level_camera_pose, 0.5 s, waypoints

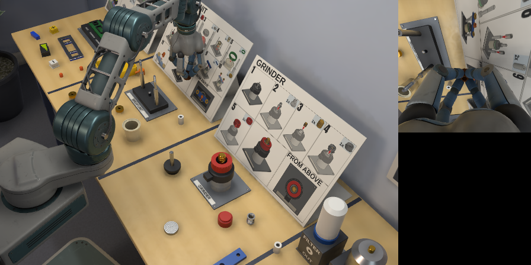R -40 922 1212, -1 100 0, 92 0 -39, 12, tips 0 -15 156, 15 0 156, 0 16 156, -16 0 156. Base. Camera 1845, 0 71 71, 100 0 0
R490730553499600500592500461012t500500500i500500500m500500500r500500500 B500500500

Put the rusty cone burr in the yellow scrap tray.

R460730582500600500595500470000t500507497i489500494m500489494r511500494
